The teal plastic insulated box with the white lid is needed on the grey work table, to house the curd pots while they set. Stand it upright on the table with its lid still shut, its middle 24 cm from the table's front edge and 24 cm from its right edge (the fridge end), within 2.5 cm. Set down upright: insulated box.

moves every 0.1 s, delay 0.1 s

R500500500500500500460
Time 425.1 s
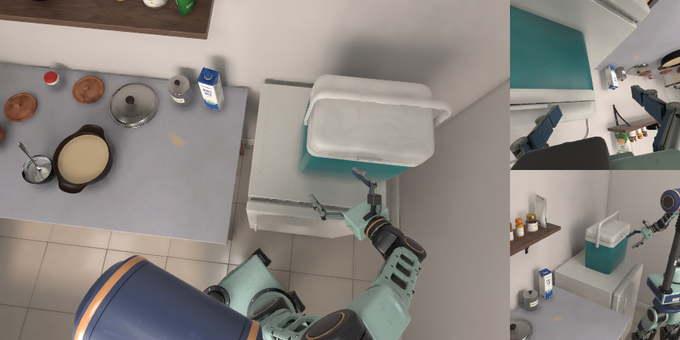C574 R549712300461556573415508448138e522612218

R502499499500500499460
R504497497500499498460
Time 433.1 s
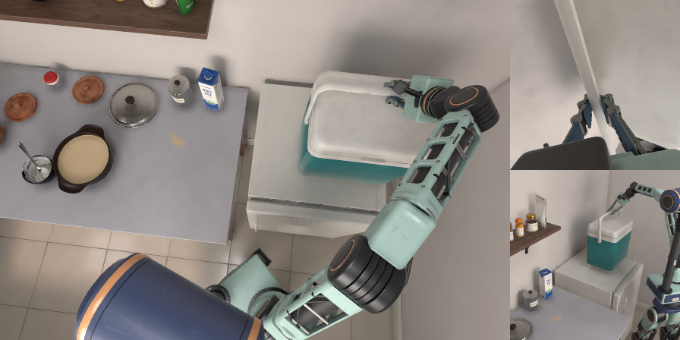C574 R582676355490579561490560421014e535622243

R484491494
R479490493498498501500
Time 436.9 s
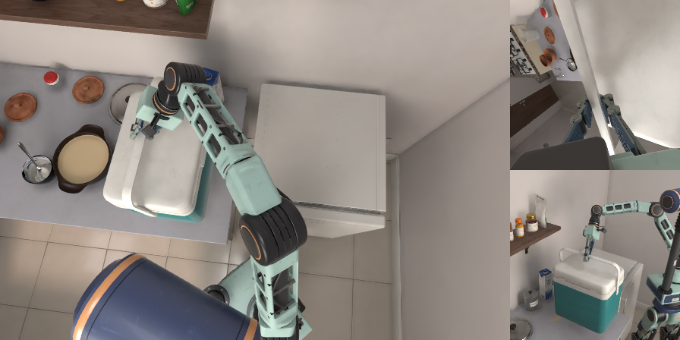C574 R410690329438578490579561489015e499627261

R484515497
R490513497
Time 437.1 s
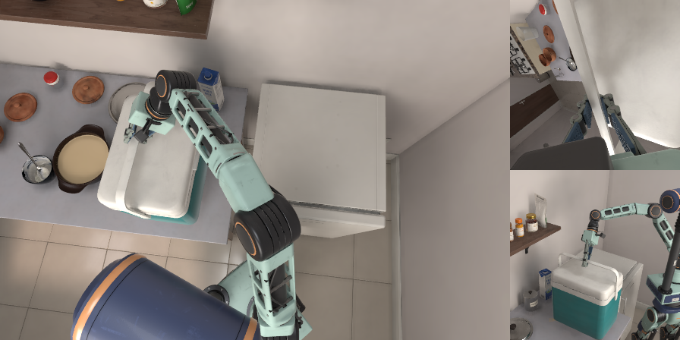C574 R405695329438578490579561489015e497629263

R495511498
R499508498
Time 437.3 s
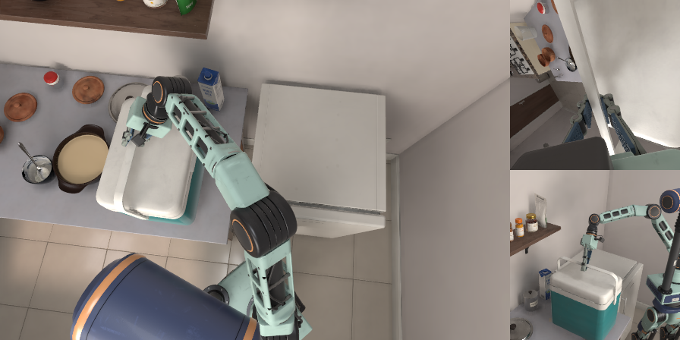C574 R403699328438578490579561489015e496630264

R502504498
R503500498
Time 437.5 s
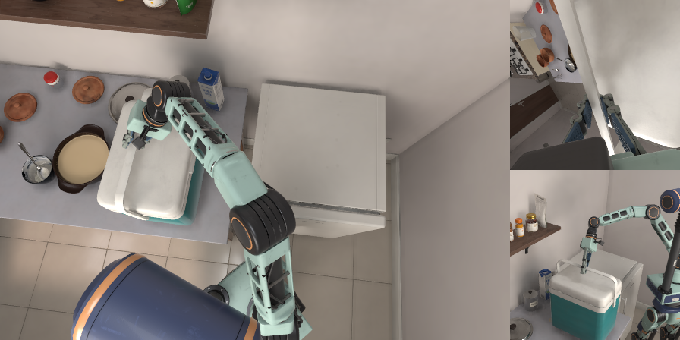C574 R402702328438578490579561489015e496630264

R504496499
R503493499
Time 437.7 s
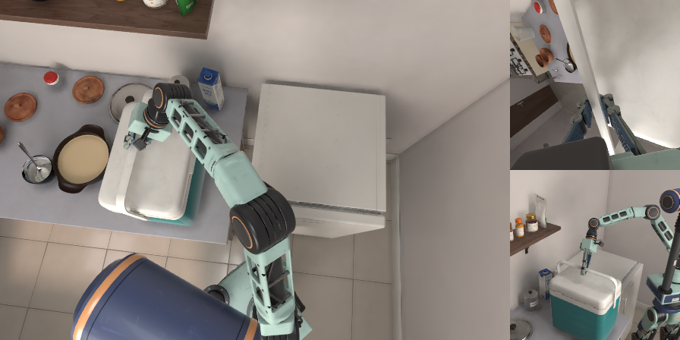C574 R402704328438578490579561489015e496630265

hold
hold
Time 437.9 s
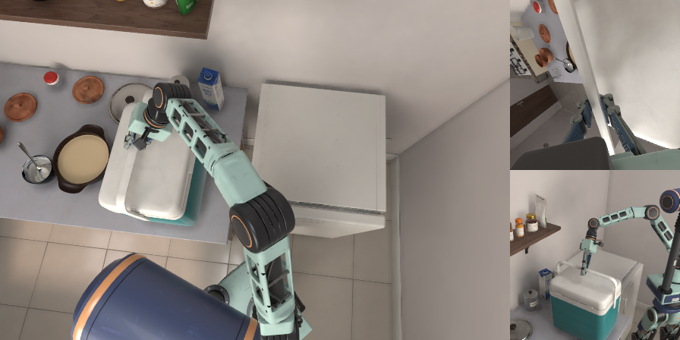C574 R402704328439578489579560489015e496631265

R504491498500500498500
R504492498
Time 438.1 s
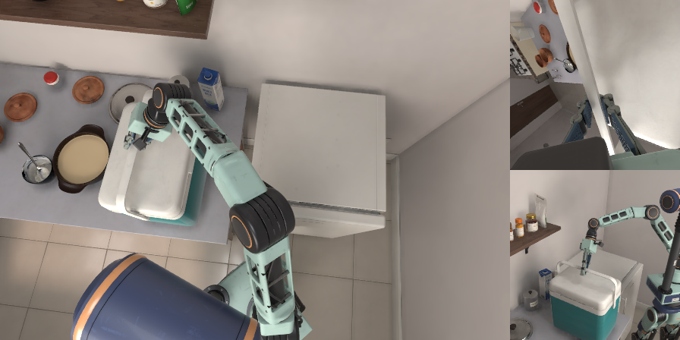C574 R402704328439578490579560489015e495630265

R503494498
R503496499
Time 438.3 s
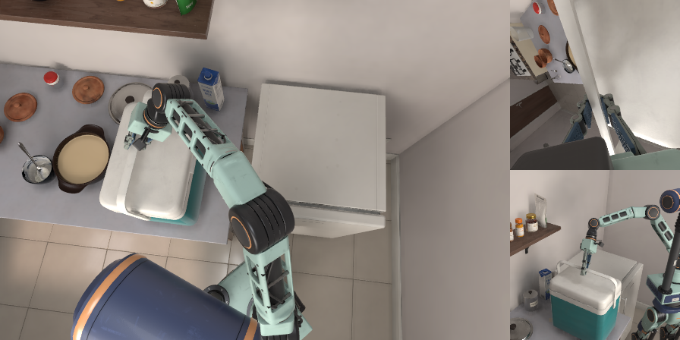C574 R402704328439579490579560489015e495630265

R503498499
R504498499
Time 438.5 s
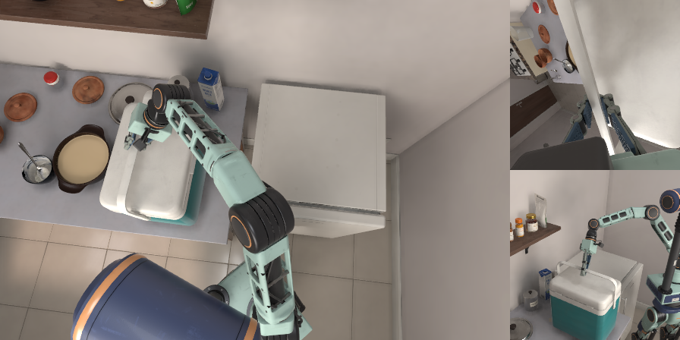C574 R402705329439578490579560489015e495631265

R504497498
R503497497
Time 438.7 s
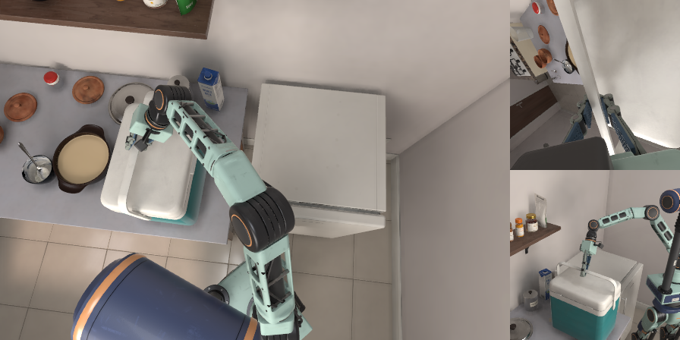C574 R402706329439579490579560489015e496631265

R503497498
R503498498
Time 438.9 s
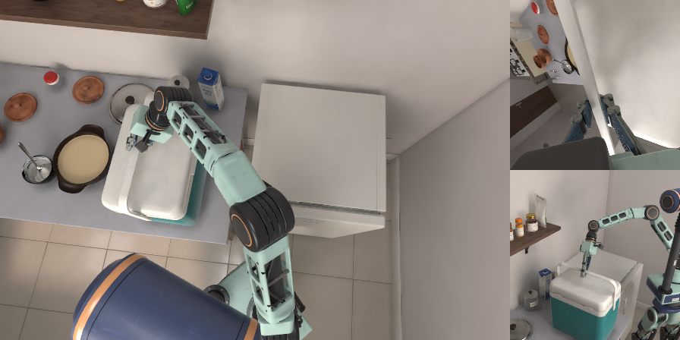C574 R402708328439579490579560489015e495631266

R503497499
R504497499
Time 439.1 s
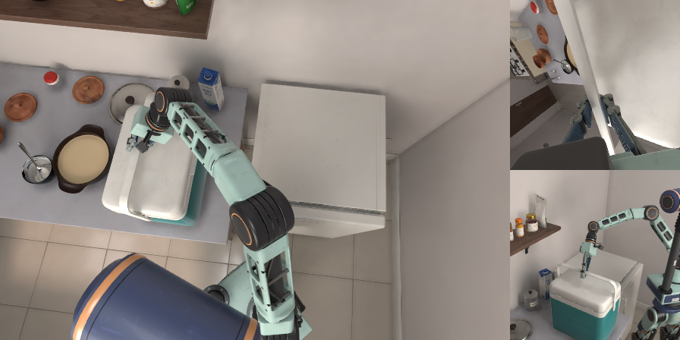C574 R402709328439579490579560490015e495631266

R504499499
R504501499
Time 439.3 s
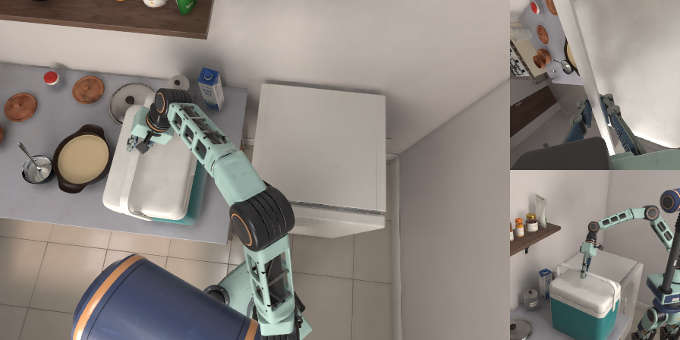C574 R402709328439579490579560490015e496631266

R503502499
R503493499499500498500
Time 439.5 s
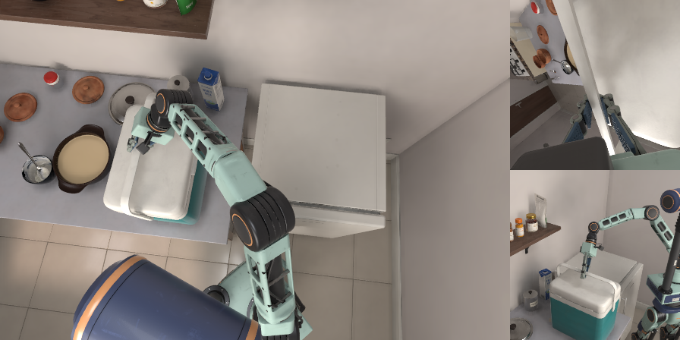C574 R402709328439578490579560490014e496632266

hold
hold
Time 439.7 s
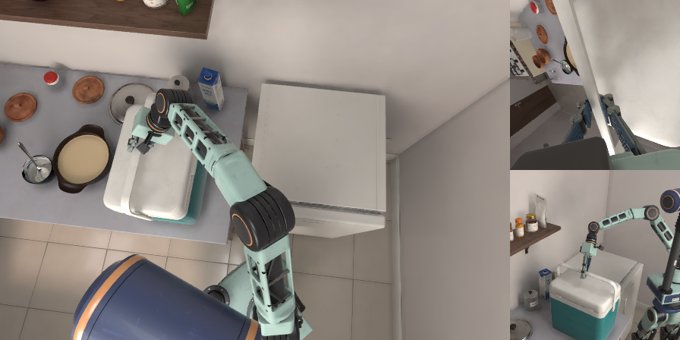C574 R402709328439579490580560490015e495631266

hold
hold
hold
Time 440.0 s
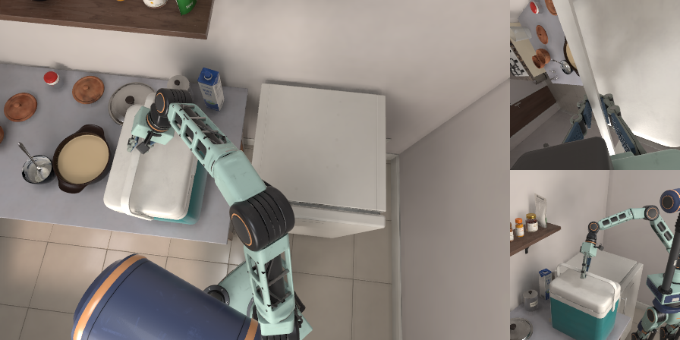C574 R403709328439579490580560490015e495631266

R504496499
R506498499
R509500498
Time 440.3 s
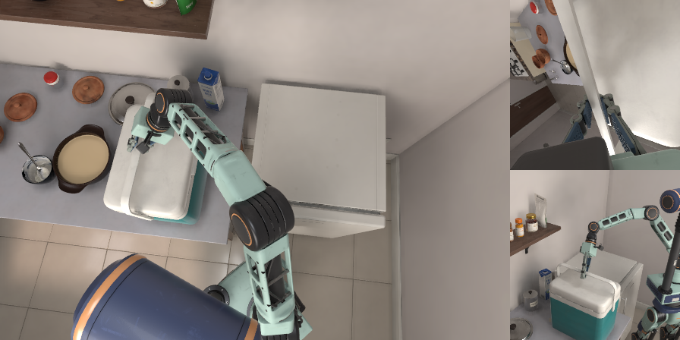C574 R403709328439579490579560490015e496631266

R511500498
R510501498
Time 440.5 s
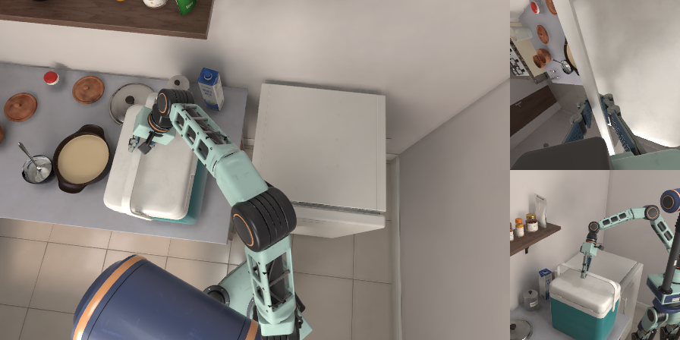C574 R404709328439578490579561490015e497631266

R506507498500500499540
hold
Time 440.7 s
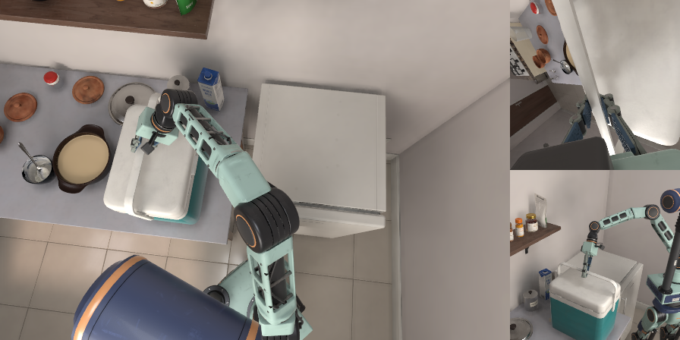C574 R406709328439578490579561490015e498631265

hold
hold
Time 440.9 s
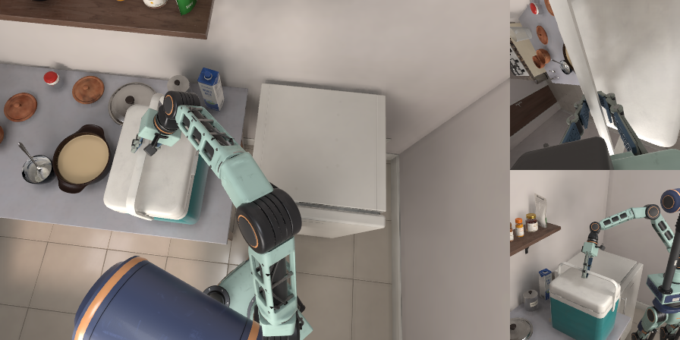C574 R406711328439578490579561490037e498631265

hold
hold
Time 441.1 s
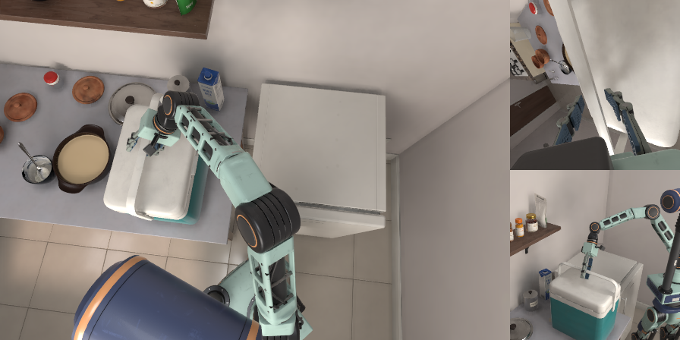C574 R406711327439579490579560490059e497631265

hold
hold
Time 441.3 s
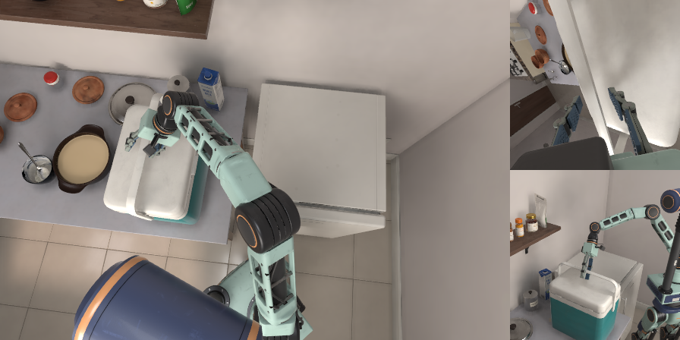C574 R406711327439579490579560490059e497631265

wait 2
R501501501
R502502502
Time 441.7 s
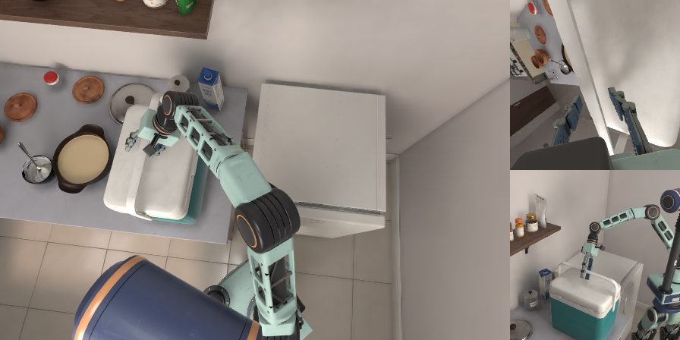C574 R406711328439579490580560490059e497631266

R502502502
hold
